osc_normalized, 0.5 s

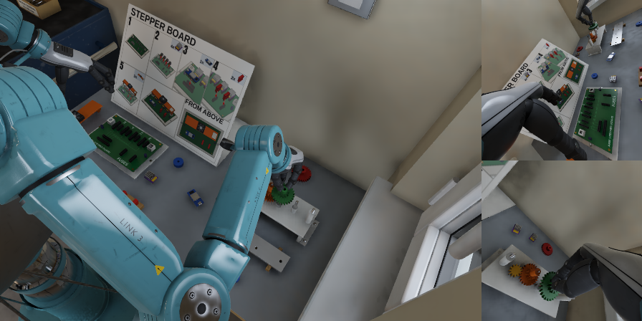R 307 -552 138, -15 -14 -98, 88 -46 -7, 0, tips 15 37 124, 20 42 122, 4 52 126. L 367 -15 180, 0 0 -100, -59 80 0, 96, tips 15 12 123, 21 -106 124, 4 -106 125. Base. Camera -119 -539 786, 57 12 -81, 31 -95 7

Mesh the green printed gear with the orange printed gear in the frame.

[0.008, 0.001, -0.015, 0.011, 0.155, 0.001, 1.00, -0.001, -0.014, 0.006, 0.005, 0.010, 0.003, 0.000, 0.000, 0.000, 0.000, 0.000, 0.000, 0.000, 0.000, 0.000, -1.00, 0.000, 0.000, 0.000, 0.000, 0.000, 0.000, 0.000, 0.000, 0.000, 0.000, 0.000, 0.000]
